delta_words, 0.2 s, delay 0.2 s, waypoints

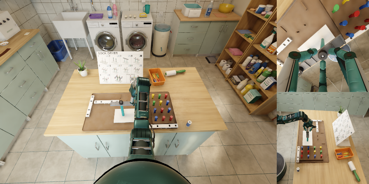R -7 679 511, 0 100 0, 39 0 -92, 37, tips 0 -27 152, 23 13 153, -23 14 152. Base. Head 5 49. Camera 1735, 0 75 66, 100 0 0

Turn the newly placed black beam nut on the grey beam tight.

R right 1 ccw 53 close 1t500501500i500500500m500500500 B500500500
